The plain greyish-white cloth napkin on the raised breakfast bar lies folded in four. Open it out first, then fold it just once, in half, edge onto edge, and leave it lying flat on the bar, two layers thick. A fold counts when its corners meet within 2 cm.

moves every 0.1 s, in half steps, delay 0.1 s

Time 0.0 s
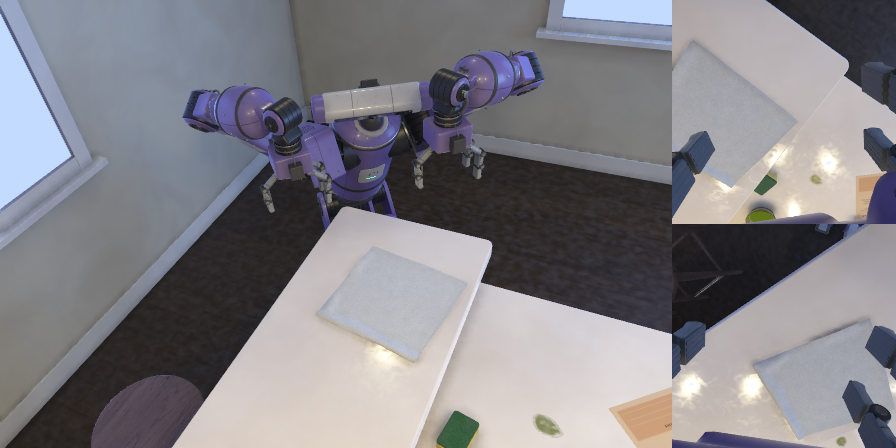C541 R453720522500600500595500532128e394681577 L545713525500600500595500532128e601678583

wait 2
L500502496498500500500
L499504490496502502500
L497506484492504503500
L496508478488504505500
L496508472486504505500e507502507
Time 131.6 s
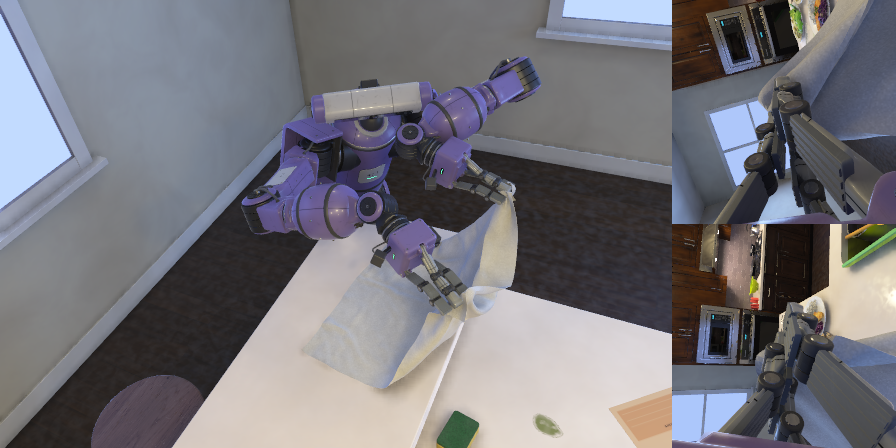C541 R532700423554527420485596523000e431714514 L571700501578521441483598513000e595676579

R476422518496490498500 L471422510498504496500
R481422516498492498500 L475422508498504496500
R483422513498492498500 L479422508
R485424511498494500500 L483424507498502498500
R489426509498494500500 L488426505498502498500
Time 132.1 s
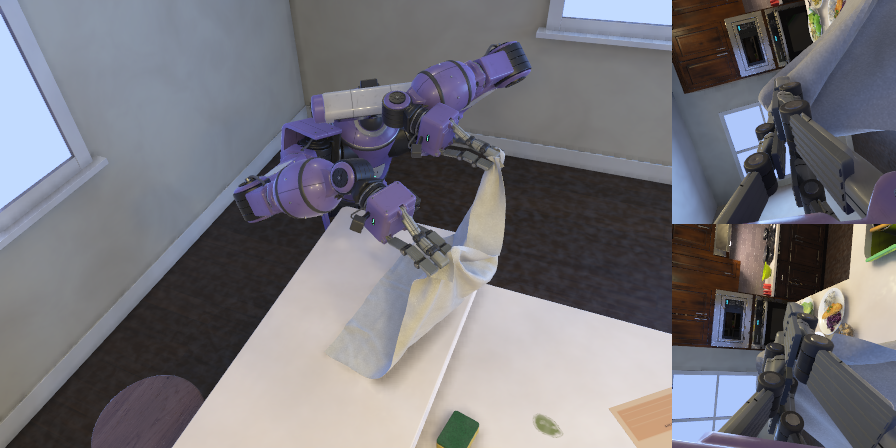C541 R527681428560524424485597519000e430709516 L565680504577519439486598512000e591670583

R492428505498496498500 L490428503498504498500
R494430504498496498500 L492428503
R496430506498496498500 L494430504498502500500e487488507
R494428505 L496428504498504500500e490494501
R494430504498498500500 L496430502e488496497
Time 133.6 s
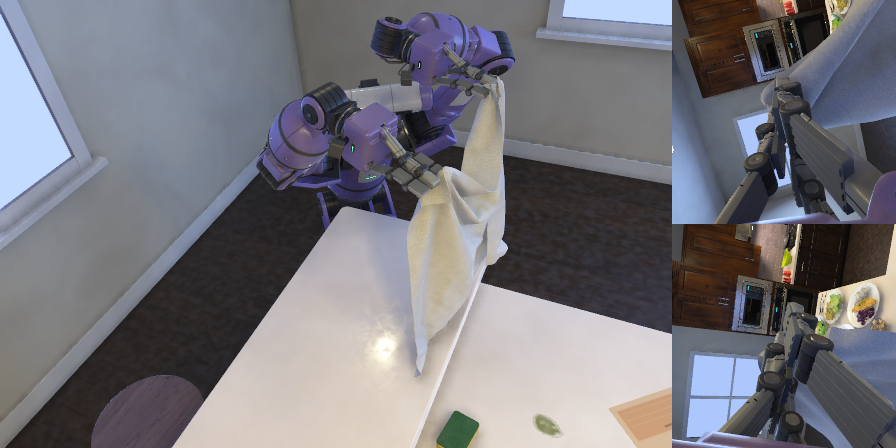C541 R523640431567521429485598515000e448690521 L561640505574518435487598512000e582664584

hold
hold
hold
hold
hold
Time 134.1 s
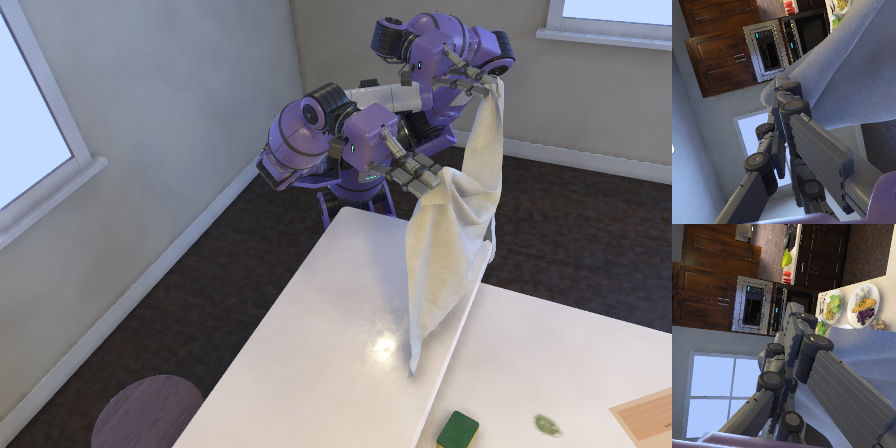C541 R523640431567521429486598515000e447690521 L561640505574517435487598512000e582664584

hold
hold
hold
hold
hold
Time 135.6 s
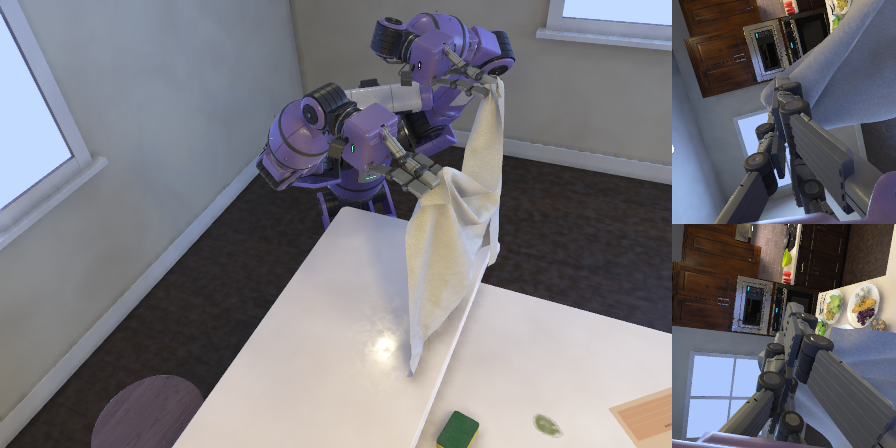C541 R523640431567521429486598515000e447690520 L561640505574517435487598512000e582664584

hold
hold
hold
hold
hold
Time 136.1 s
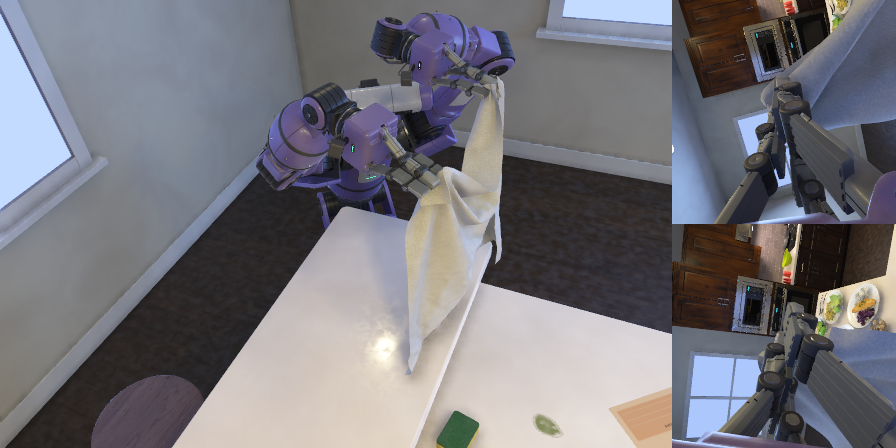C541 R523640431567521429486598515000e447690520 L561640505574517435487598512000e582664584

hold
R500500498502500498500 L502500502496500502500
R500498498 L504502502494498505500
R500498500502500498500 L506504502491496507500
R500498500502502498500 L506504502489496509500
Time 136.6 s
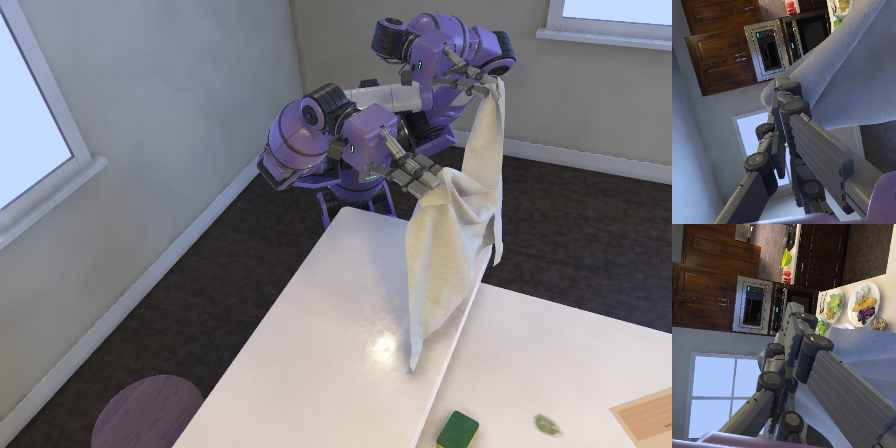C541 R523640431567521429486598516000e448689521 L561640506574517435484598508000e582664584

R500498498502504496500 L508504505487498511500
R500498498502502496500 L509504507487496511500
R500498498502502496500 L509506507487496511500
R500498496504502496500 L508506505487496511500e508502505
R500498496504502498500 L508506503487496513500e507500509
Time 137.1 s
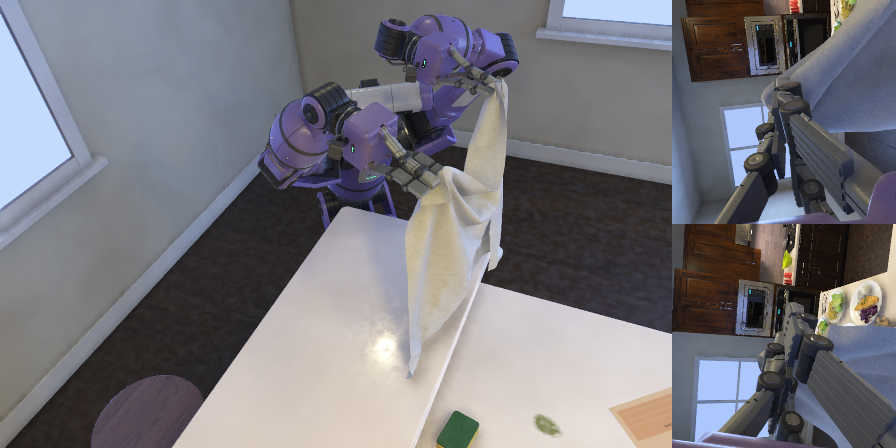C541 R523639430566520428490598518000e448689521 L563641507574517435475597497000e585665584

R500498498502502498500 L510506505487496513500e507500507
R502498500502504496500 L509506507487496511500e509500507
L508504505487496509500e507500507
R500500498502502498500 L506504502489498509500
L504504502493498507500
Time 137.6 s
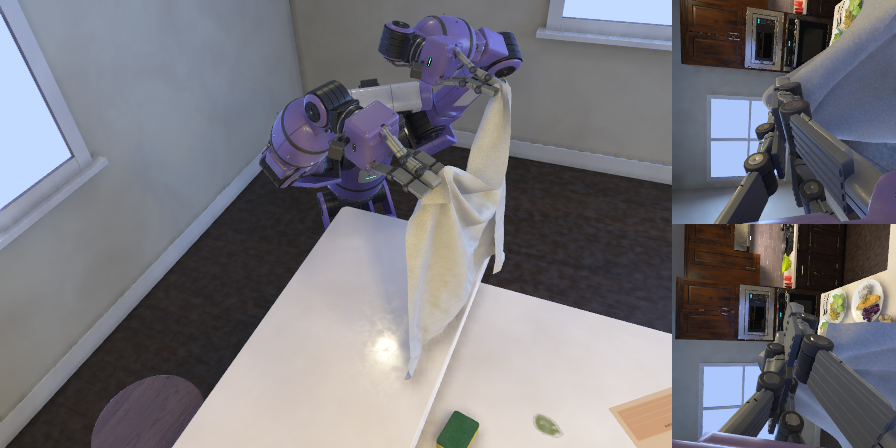C541 R523639430565521427493597521000e449689521 L566643508575517436465592484000e587665586

R500498498502500498500 L504502502496498506500
L502500502496498504500
hold
hold
hold
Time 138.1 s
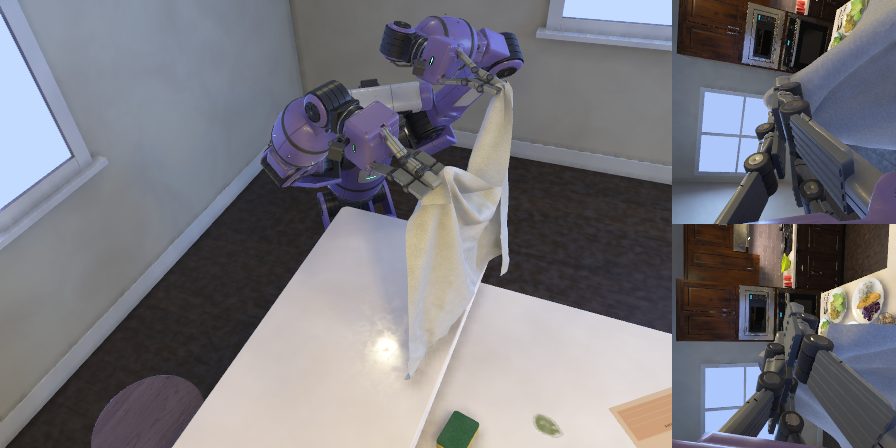C541 R523639429565521427494597522000e450688521 L566643509575518436461590479000e588666586

hold
hold
hold
hold
hold
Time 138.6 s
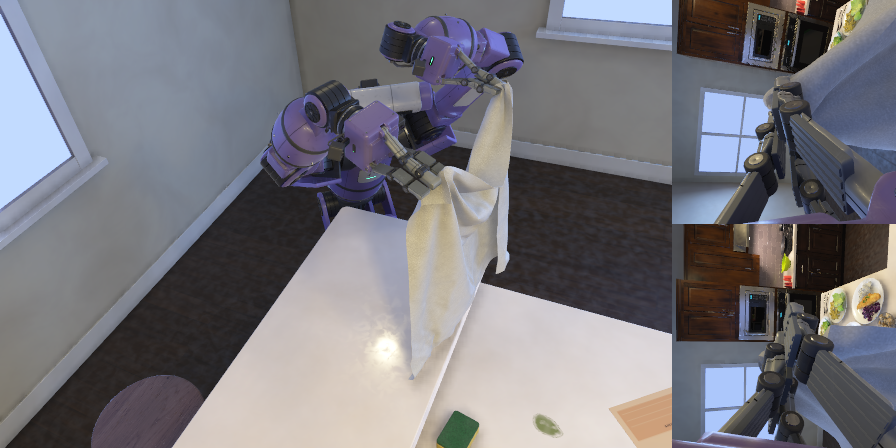C541 R523639429565521427494597522000e450688521 L566643509575518436461590479000e588666586

hold
hold
hold
hold
hold
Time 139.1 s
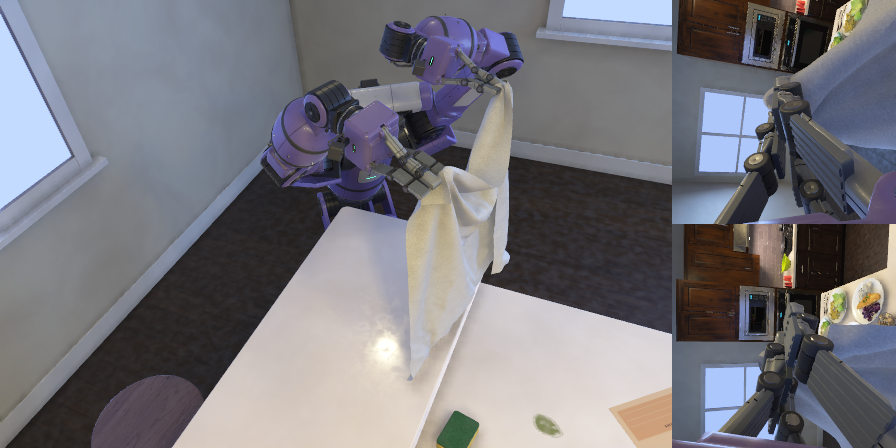C541 R523639429565521427494597522000e450688521 L566643509575518436461590479000e588666586

hold
hold
hold
hold
hold
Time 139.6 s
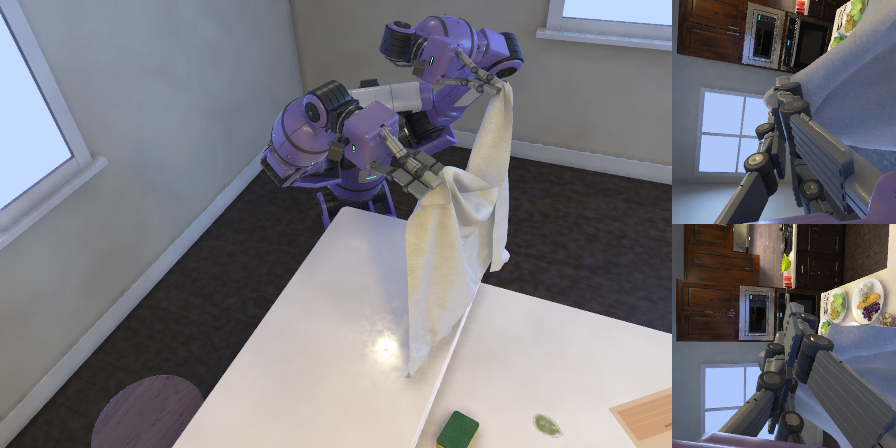C541 R523639429565521427494597522000e450688521 L566643509575518436461590479000e588666586

hold
hold
hold
hold
hold
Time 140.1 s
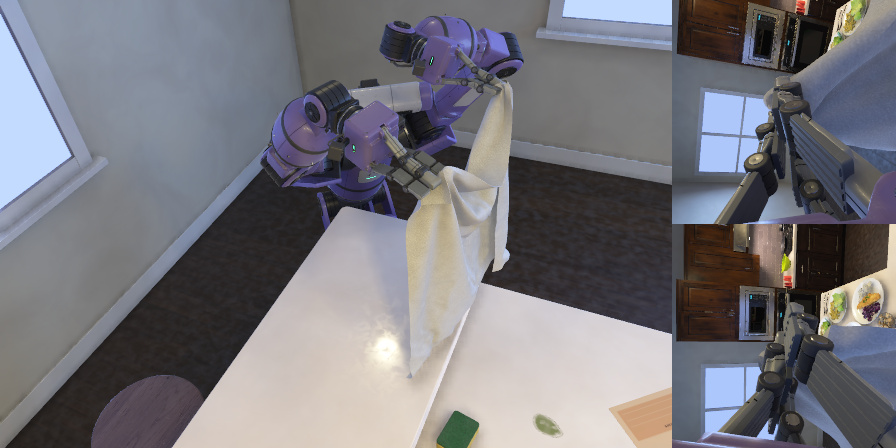C541 R523639429565521427494597522000e450688521 L566643509575518436461590479000e588666586

hold
hold
hold
hold
hold
hold
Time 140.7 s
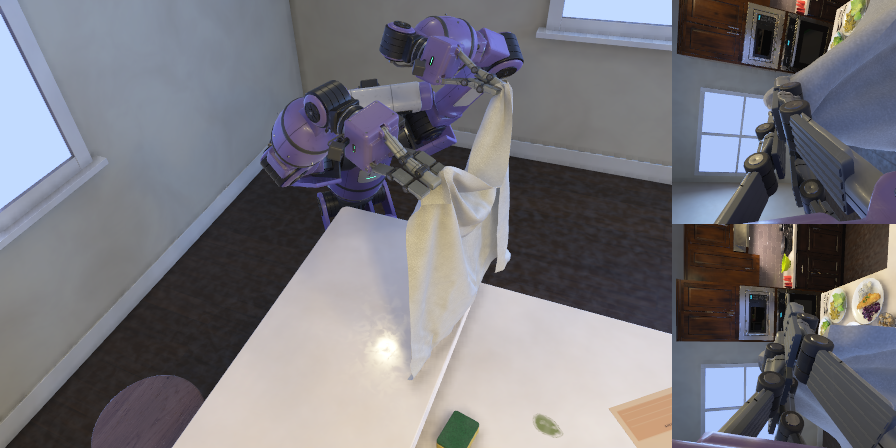C541 R523639429565521427494597522000e450688521 L566643509575518436461590479000e588666586

hold
hold
hold
hold
hold
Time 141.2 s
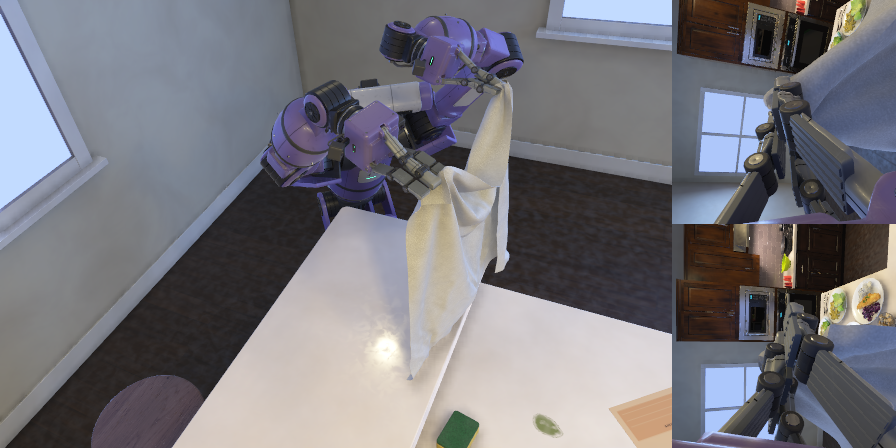C541 R523639429565521427494597522000e450688521 L566643509575518436461590479000e588666586

hold
hold
hold
hold
hold
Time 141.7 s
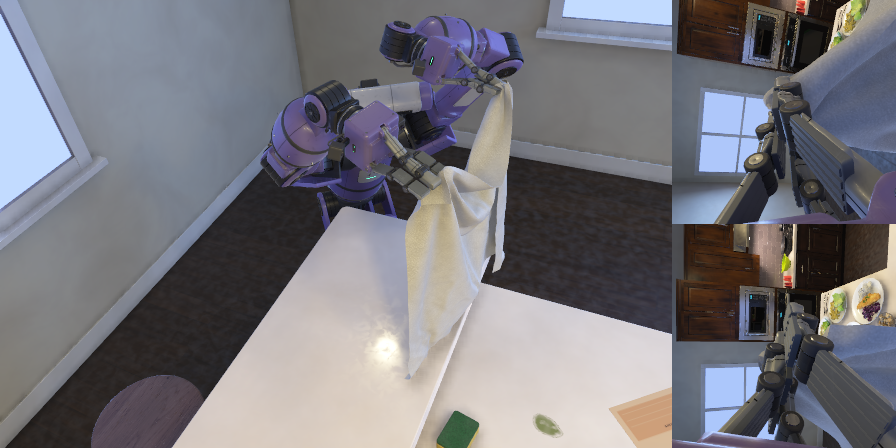C541 R523639429565521427494597522000e450688521 L566643509575518436461590479000e588666586

hold
hold
hold
hold
hold
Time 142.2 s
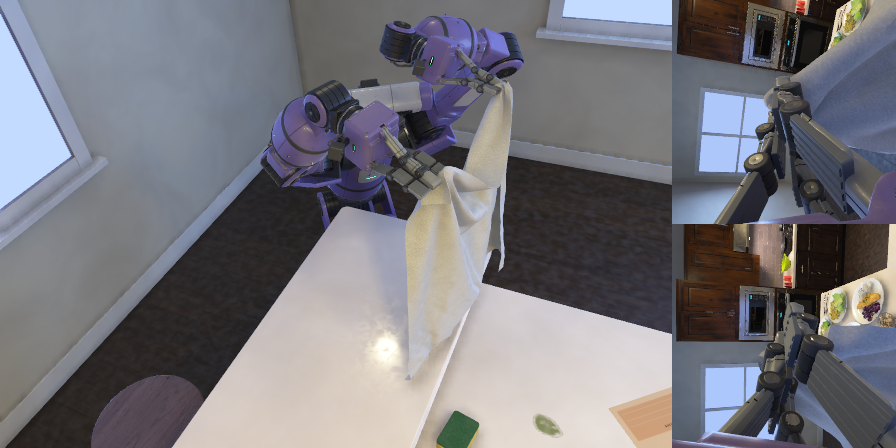C541 R523639429565521427494597522000e450688521 L566643509575518436461590479000e588666586

hold
hold
hold
hold
hold
hold
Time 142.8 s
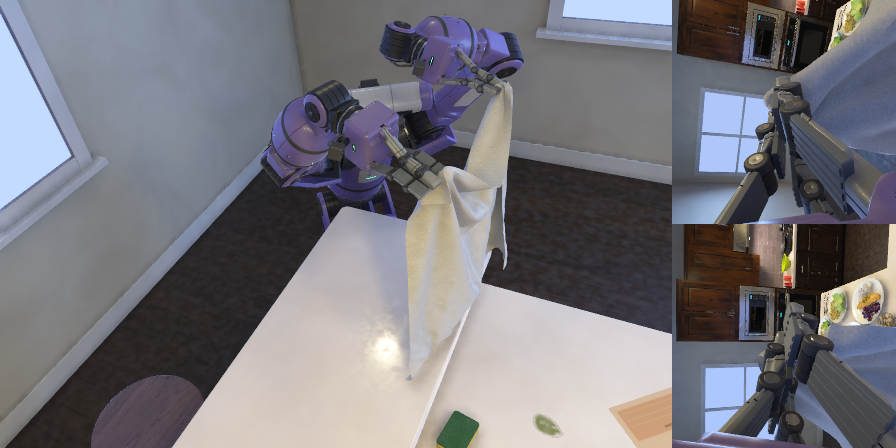C541 R523639429565521427494597522000e450688521 L566643509575518436461590479000e588666586

hold
hold
hold
hold
hold
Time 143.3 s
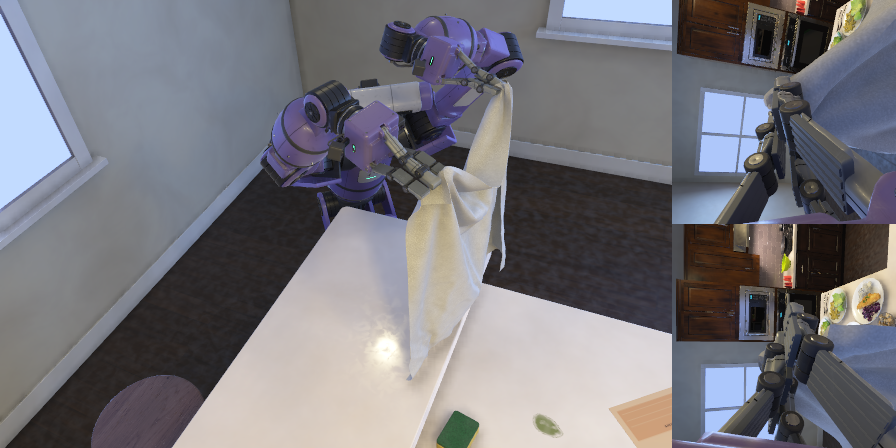C541 R523639429565521427494597522000e450688521 L566643509575518436461590479000e588666586

hold
hold
hold
hold
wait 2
R506502496500502498500 L508504497500498500500
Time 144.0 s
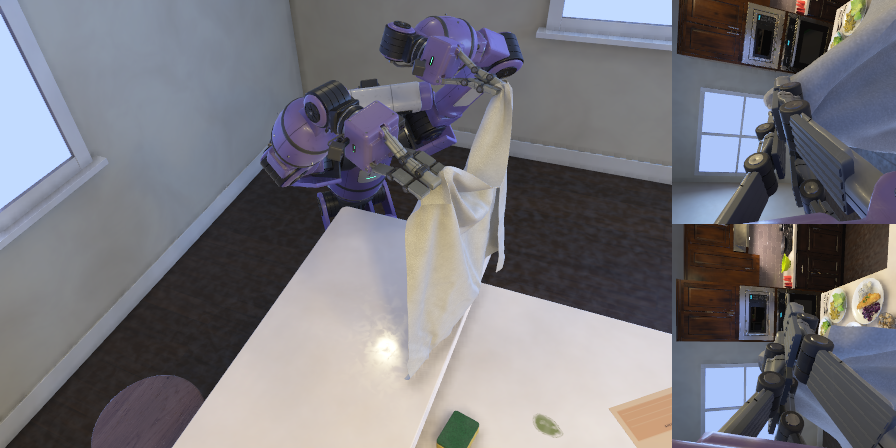C541 R523639429565521427494597522000e450688521 L566643509575518436461590479000e588666586

R513504491500504496500 L516508495500494500500e504500504
R517506485500504494500 L523512494498494500500e504500504
R519506485500502494500 L523512494498494500500e506502502
R519506484500502494500 L525512492498492502500e504504498
R523506484500504494500 L525514492498490502500e504504498
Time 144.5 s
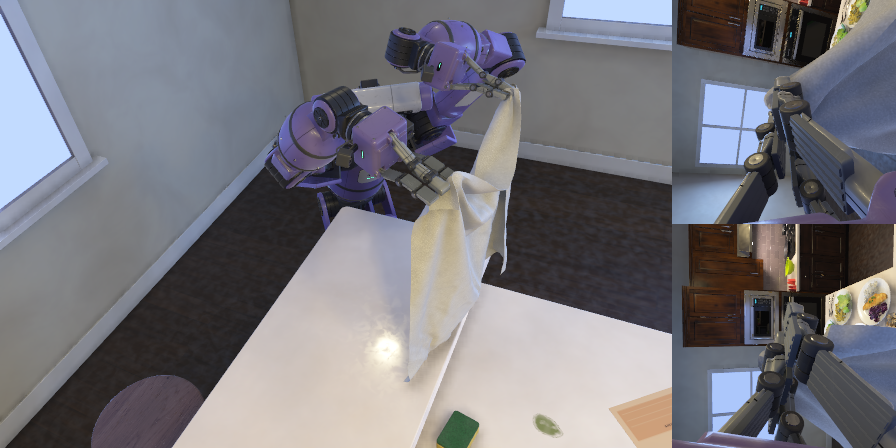C541 R527640426564519426499597523000e453689520 L571646507578517440462590477000e589666587

R524510480501506492500 L529516492498490502500e506506498
R526510480501506492500 L531518490500490500500e508506497
R526514480501504492500 L531520490500492500500e512508497
R524514482501504492500 L529522492498494502500
R522518480503506492500 L527524494498494502500
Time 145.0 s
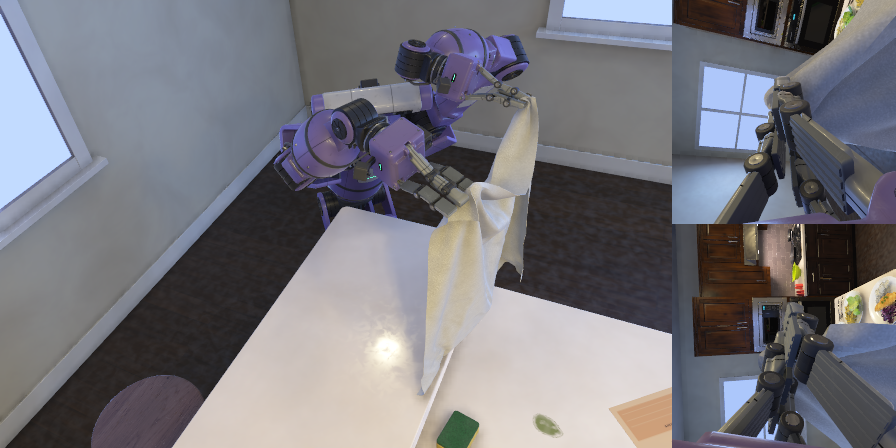C541 R533643421562515423506597524000e458690519 L579651504583517447464589472000e591668586

R520518482503506492500 L527526494498496502500
R517520483503506492500 L525526494498498502500
R515520485503504492500 L520524496498498502500
R513518487502504494500 L516522497
R509518489502504494500 L514522497498500500500
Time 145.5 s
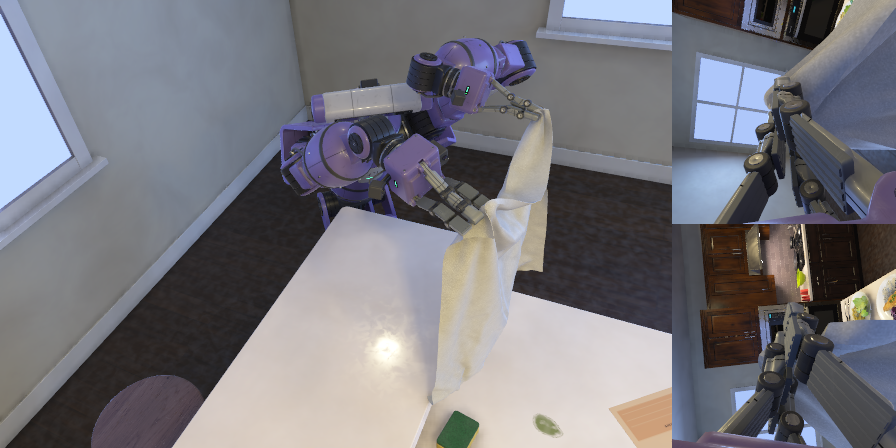C541 R538648416559513420514596526000e462693518 L586658503584518449463588469000e596671586

R509514491502502496500 L512518499
R507512491502502496500 L510514499
R504506494 L506508498500500502500
R502504498 L504506498
R500502500
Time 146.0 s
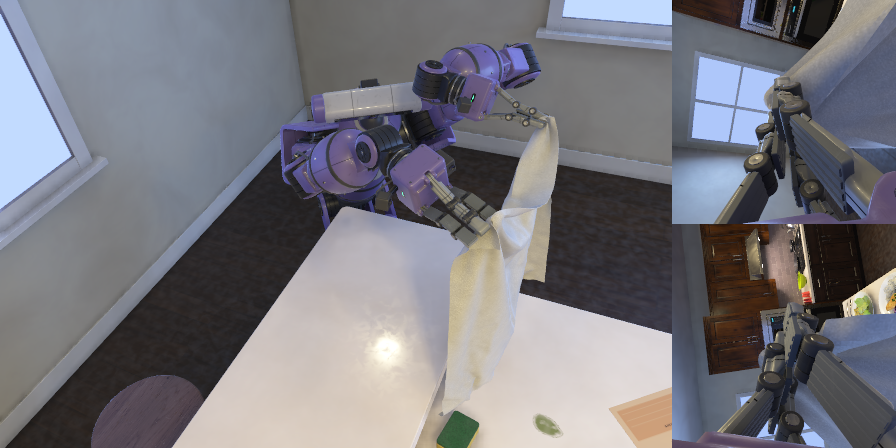C541 R540651414558512419518595527000e463695517 L588661502584518448462587468000e599674586

hold
hold
hold
L500500500
hold
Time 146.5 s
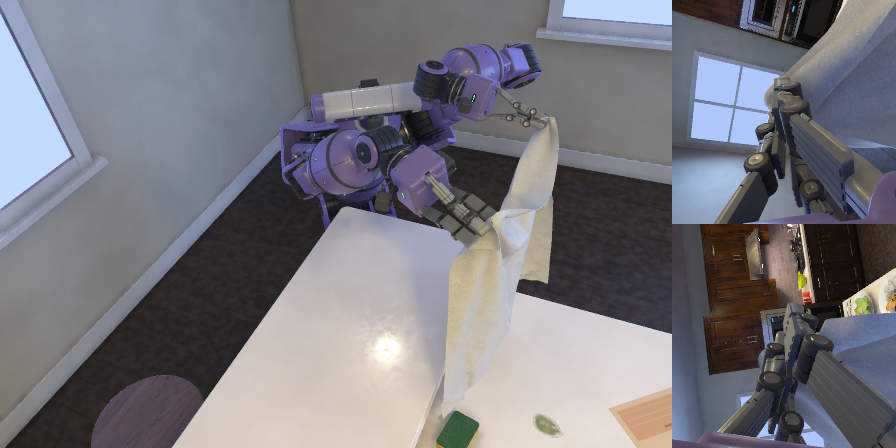C541 R540652414558512419518595527000e463695517 L588662502584518449462587468000e599674586

hold
hold
hold
hold
hold
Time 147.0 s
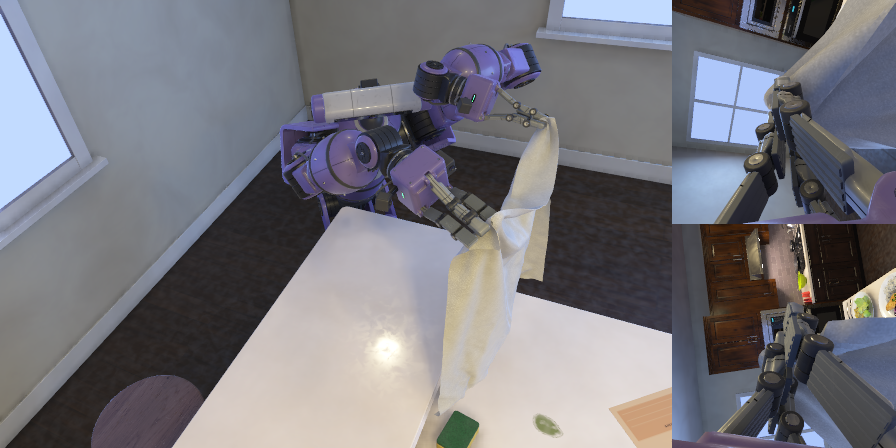C541 R540652414558512419518595527000e463695517 L588662502584518448462587468000e599674586

hold
hold
hold
hold
hold
hold
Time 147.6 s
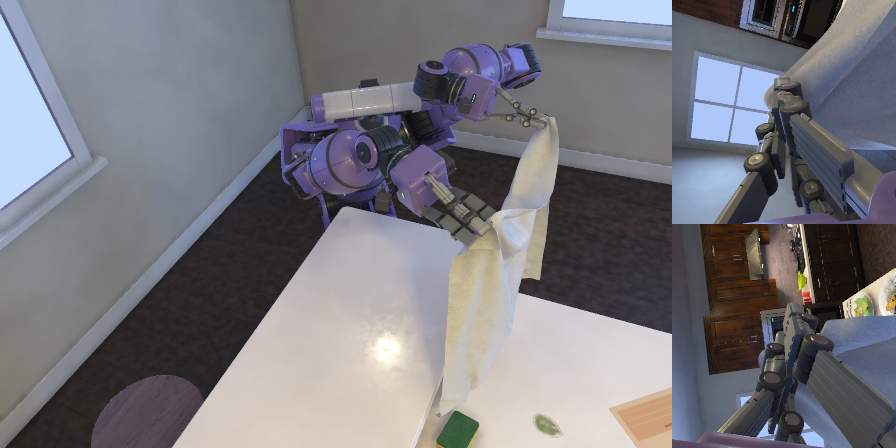C541 R540652414558512419518595527000e463695517 L588662502584518448462587468000e599674586

hold
hold
hold
hold
hold
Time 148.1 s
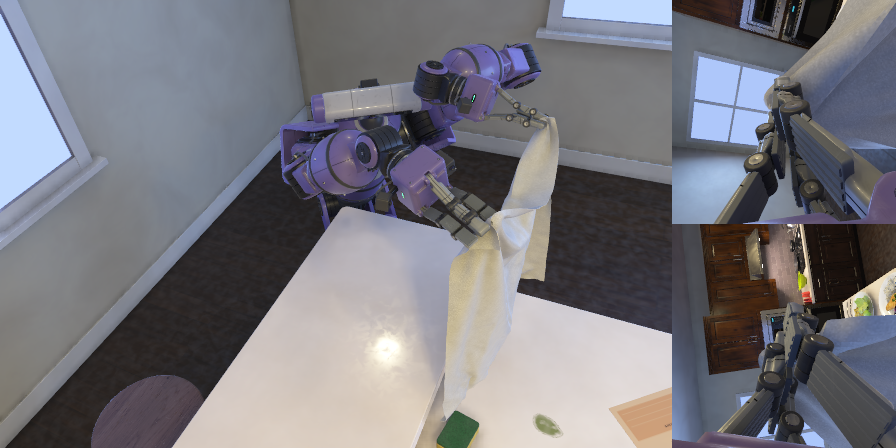C541 R540652414558512419518595527000e463695517 L588662502584518448462587468000e599674586

hold
hold
hold
hold
hold
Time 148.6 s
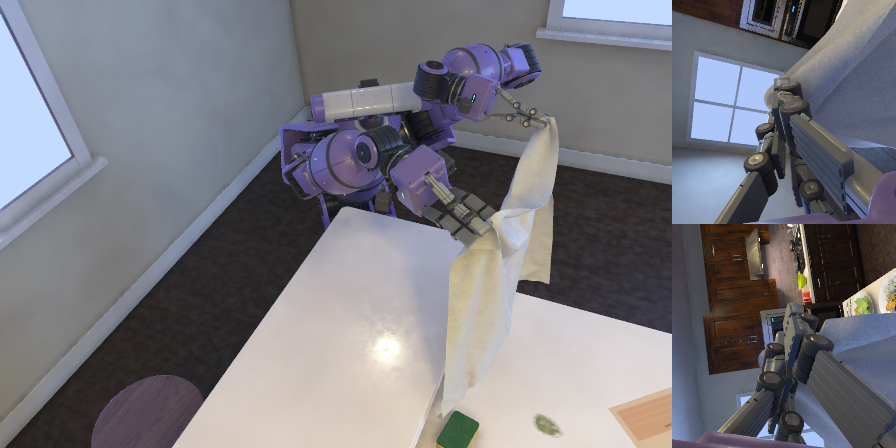C541 R540652414558512419518595527000e463695517 L588662502584518448462587468000e599674586

hold
hold
hold
hold
hold
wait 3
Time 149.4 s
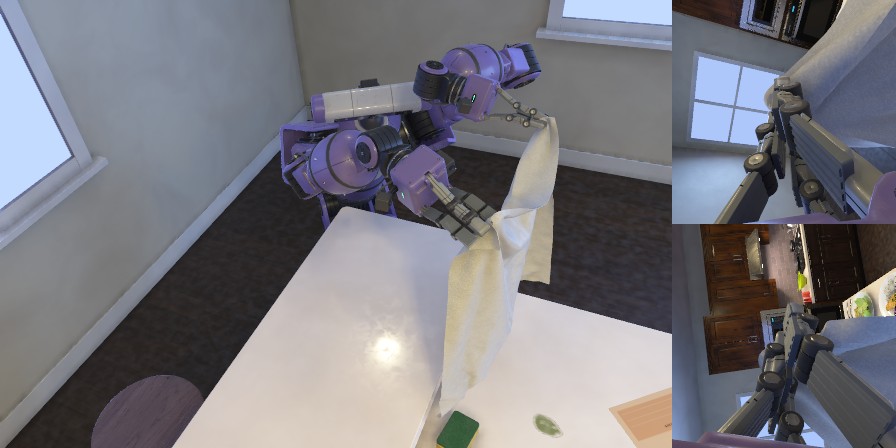C541 R540652414558512419518595527000e463695517 L588662502584518448462587468000e599674586

hold
hold
hold
hold
hold
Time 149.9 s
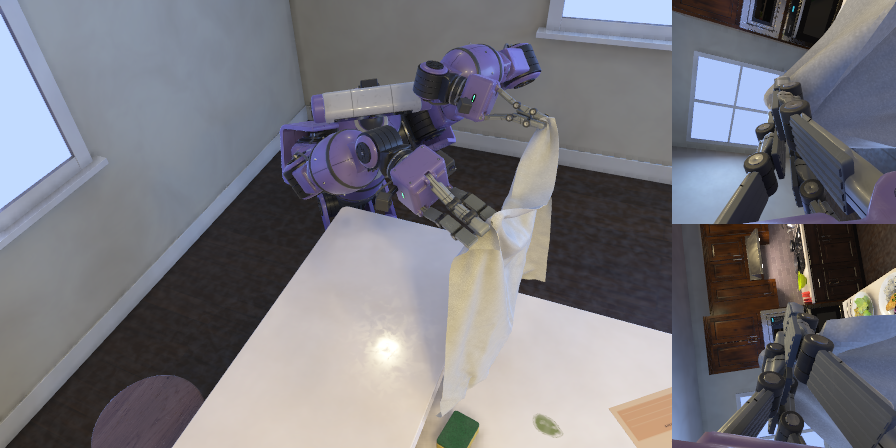C541 R540652414558512419518595527000e463695517 L588662502584518448462587468000e599674586

hold
hold
hold
hold
hold
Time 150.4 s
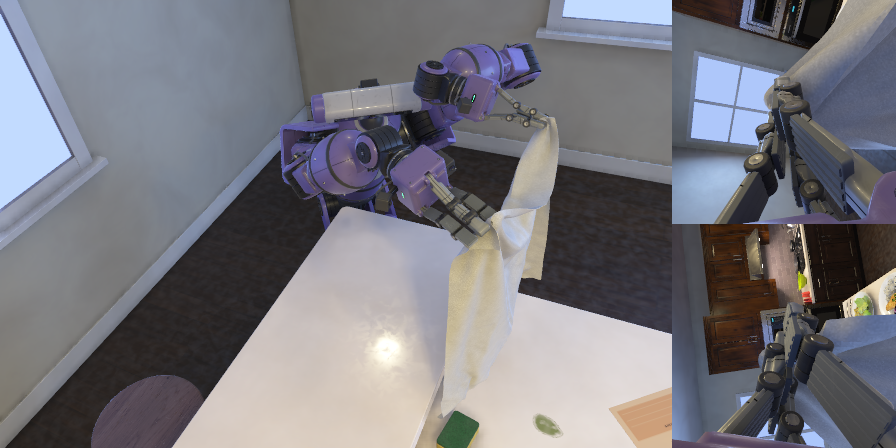C541 R540652414558512419518595527000e463695517 L588662502584518448462587468000e599674586

hold
hold
hold
R492504503502502500500 L492510505
R483510509 L483522509500504500500
R473514512 L473528514500506500500e504500506
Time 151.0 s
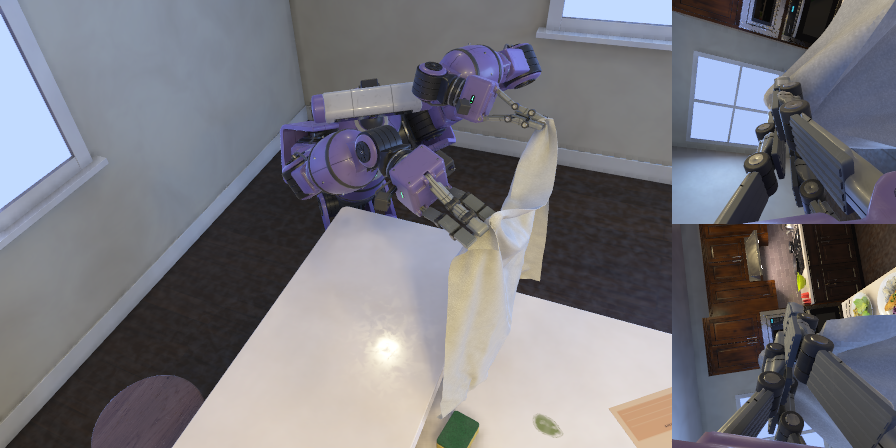C541 R539652414557513419518594528000e462695517 L587663503584518448462587468000e599674586

R469516514502500502500 L466530517500506500500e499492512
R460516519 L458528521500508500500e495488514
R452514526502500504500e432506503 L452528524502512502500e495486514
R444516528504502506500e427502508 L443522530502514502500e493486513
R437512531504502506500 L437516531502516502500e489484511
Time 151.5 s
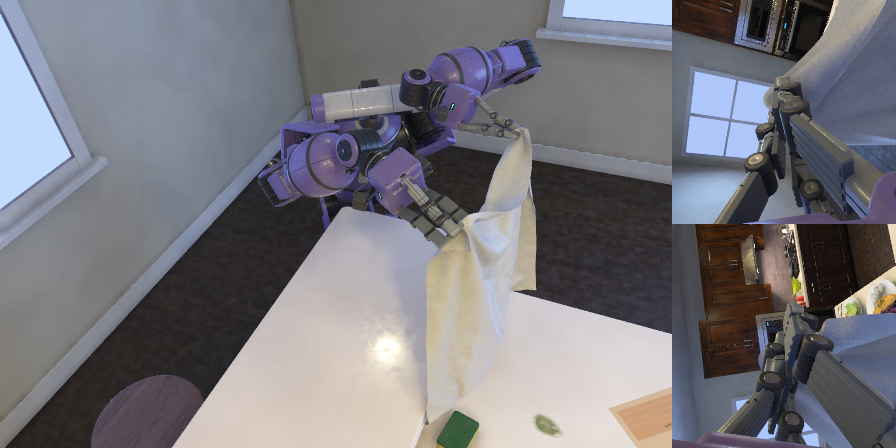C541 R528656420556515419516595528000e447699516 L577671508578518441459587472000e599672589

R433514533504502506500 L431512533502516502500e485484509
R431512535501504508500 L429512532504518504500e483484507
R431514535501504508500 L431514533504518504500e486486505
R433520535503504510500 L433518533504520504500e488490503
R433528533505506510500 L433526531506522504500e490492501
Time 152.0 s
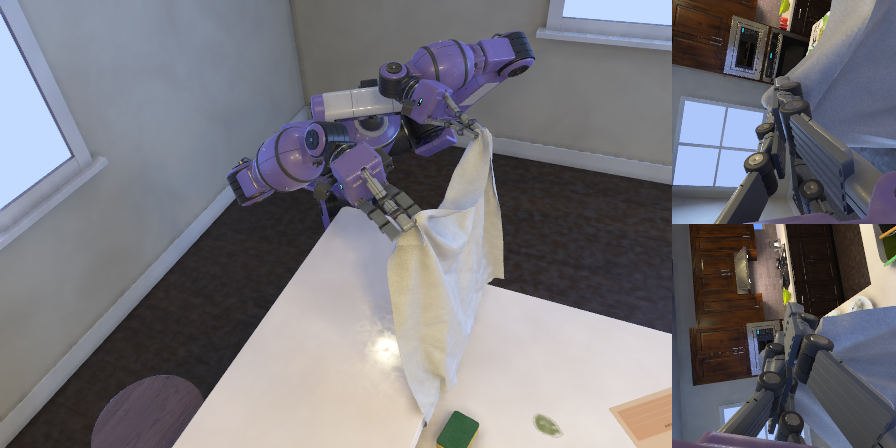C541 R510660429552519417511595529000e427700520 L558675518567521429453586481000e596668591

R433534533505506510500 L433530529505522506500
R433542533505506512500 L433536529505524508500
R433548531507506515500 L433544529507524511500
R437552529507506515500 L438548527509522511500
R439556529509504513500 L440552525511520513500
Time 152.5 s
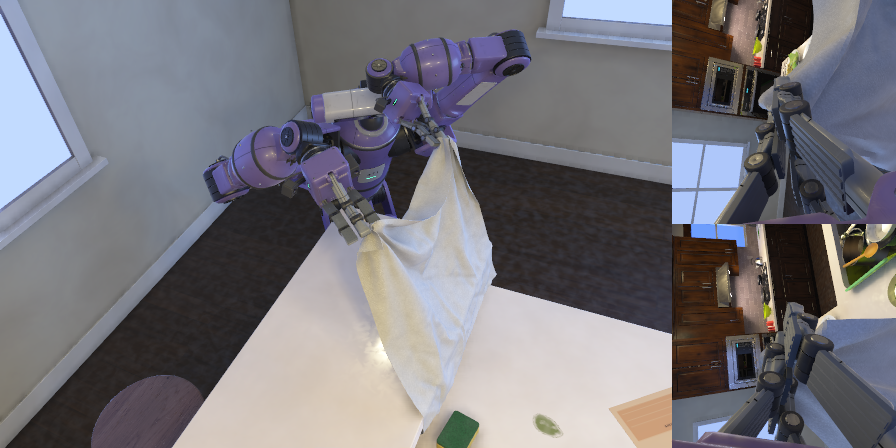C541 R492671439544528415502595532000e410704528 L540685526548528417445583497000e594667591

R440562527511504511500 L444556524515516515500e489500487
R442566525513502511500 L446558522517514517500e489500487
R444570526513502511500 L446560522516512519500e487504481
R446570526515502509500 L448564522516512519500e488506477
R446572524515500509500 L452564520518510520500
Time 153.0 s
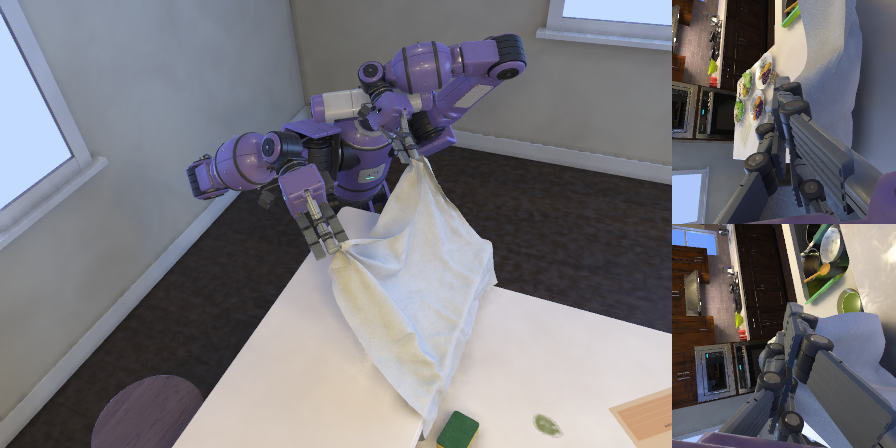C541 R476689446538541417494591542000e396708538 L524701533530545416434573516000e590667586

R446570524515500509500 L452564520522508520500
R446572522517500509500 L452564520524508522500
R446570520517500509500 L454562520524508522500
R444572520517500509500 L456560519526506520500
R444572520517500507500 L456560519530504521500
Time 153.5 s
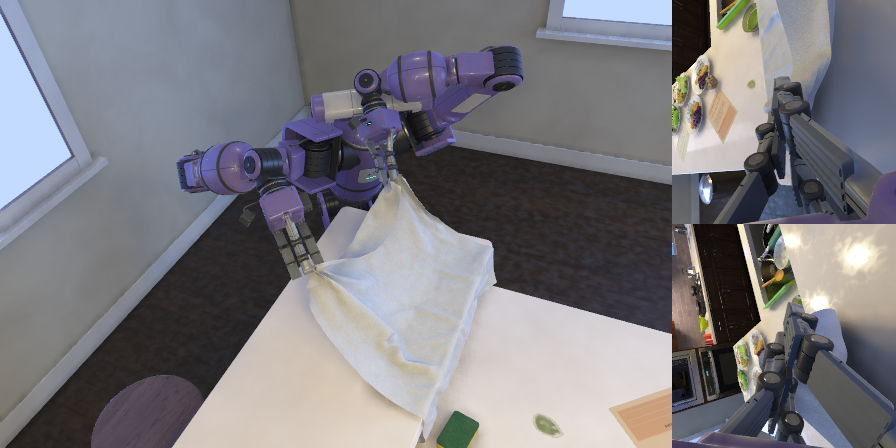C541 R461708453534555424487583554000e385711550 L512718539514566426423554534000e587671578

R444568518519500508500 L456558519530504523500e498540454
R447564516517500507500 L461556517528504520500e500548450
R455556512515500507500 L469548514525504518500
R465546511512500505500 L473538512519504514500
R475530508508500503500 L481526509513502509500
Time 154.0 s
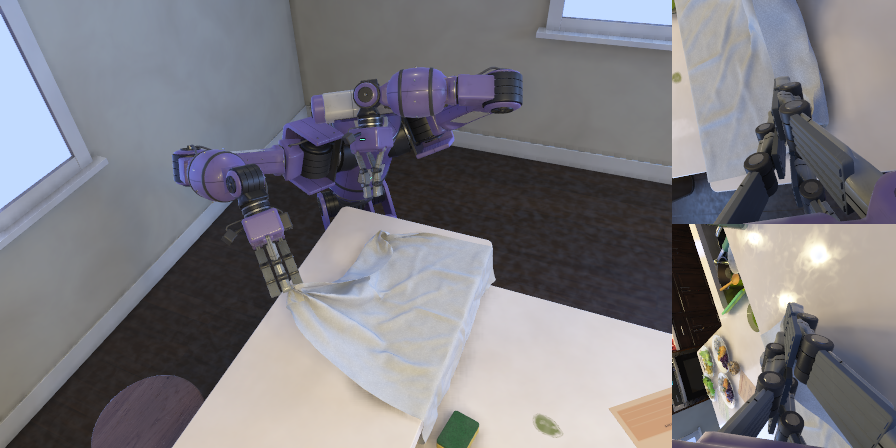C541 R448726457530568433482573566000e380712560 L501733544498584446417530548000e586680567

R483520507506500502500 L488518505509502507500
R492510503 L494508504
R498504500
L500500500
hold
hold
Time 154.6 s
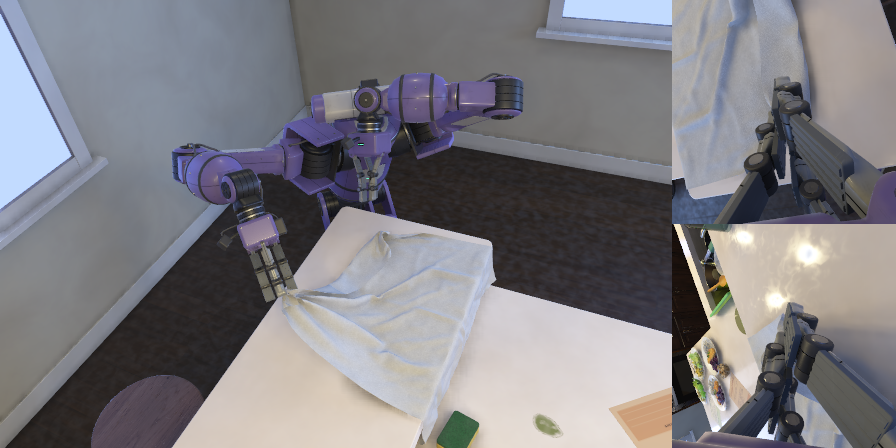C541 R445729458529570435481571568000e378712562 L499736545494587450417524550000e586683564

hold
hold
L506504498504498502540
L510510497508496505540
L515514493510494505540
L517516491512492505540
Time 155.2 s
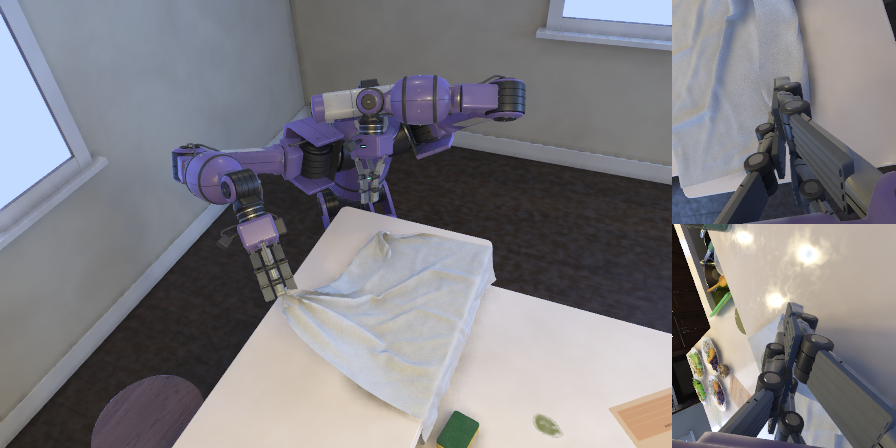C541 R444729458529570435481571568000e378712562 L500738544494588454415520550000e588685564

L517518491513492507540
L515518491513492507540
L517516491513492507540
L515514493512494505529
L510510495508496505500
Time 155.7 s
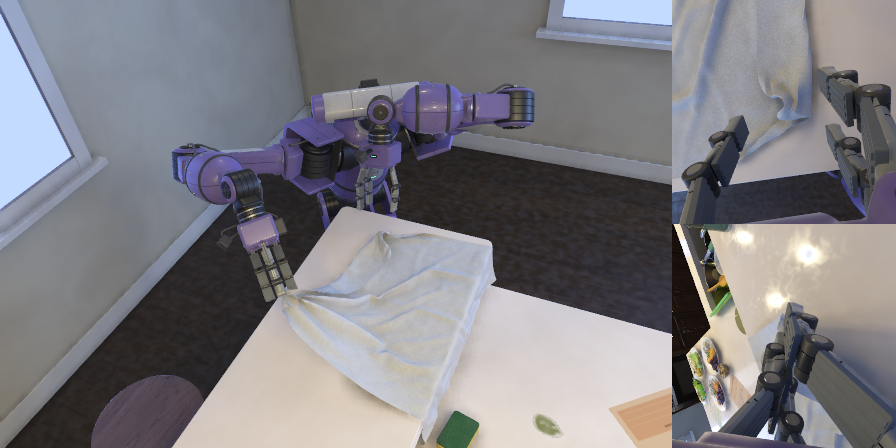C541 R445729458529570435481571568000e378712562 L505742542491593465411508545089e594692564

L506506496506496502500
hold
L500502500
hold
hold
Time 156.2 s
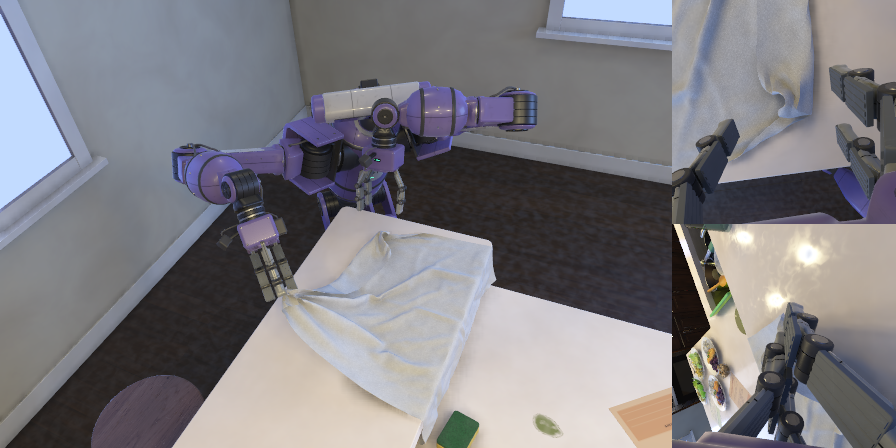C541 R445729458529570435481571568000e378712562 L506743541491594467410506543089e596693564

R492514501506500504500
R484528503509498507500
R478540504513498507500
R471548506515498509500
R470552504517496511500
